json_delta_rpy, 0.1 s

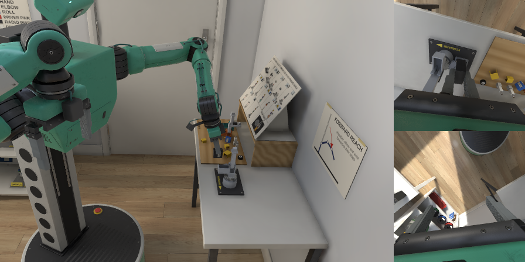R 399 -360 525, 1 -1 -100, 0 100 -1, 110. L 532 299 146, 27 6 -96, -47 88 -8, 19. Base. Camera 822 -742 903, -30 79 -53, 92 39 6

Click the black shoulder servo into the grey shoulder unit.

{"right": {"position": {"x": 0.2, "y": -0.5, "z": -0.2}}, "left": {"position": {"x": 8.9, "y": -12.9, "z": 1.1}, "rotation": {"roll": -0.3, "pitch": -0.3, "yaw": -0.8}, "grip": 0.00}}
